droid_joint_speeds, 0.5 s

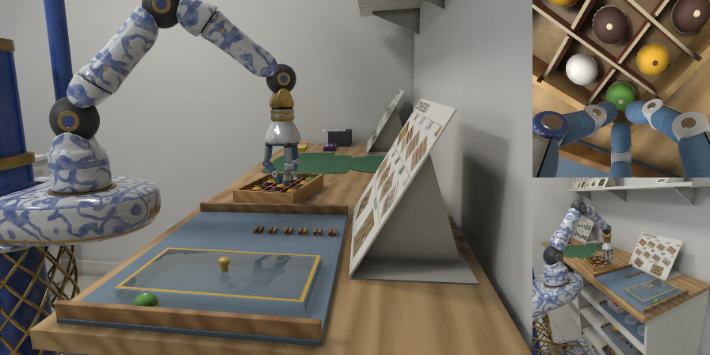R joints -17 36 2 93 -2 51 25, 535 159 70, 0 -1 -100, 100 -8 0, 9, tips 0 -13 147, 11 7 146, -11 6 146. Torso joints 505. Base. Camera 729 -1019 307, -20 96 -19, 98 19 -4

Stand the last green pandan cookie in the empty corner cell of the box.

[0.08, -0.10, 0.00, 0.08, 0.01, 0.02, -0.09, 0.88, 0.000, -0.007, 0.000, 0.005, 0.004, 0.000, -0.007, 0.004, 0.000, 0.000, 0.000, 0.000, 0.000]
